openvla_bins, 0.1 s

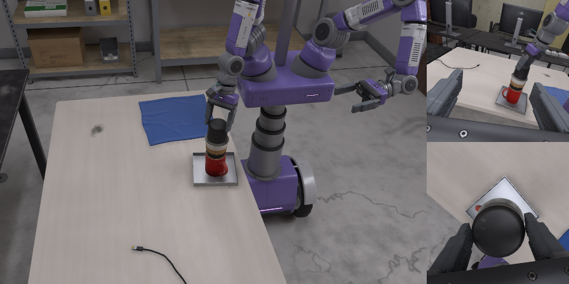R 16 -63 1367, -19 89 42, -89 -34 31, 72. L 444 -142 1283, -94 26 -21, -33 -64 70, 94. Camera 1084, 5 -75 -66

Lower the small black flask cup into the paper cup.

128 134 133 128 128 128 176 128 128 128 128 128 128 255
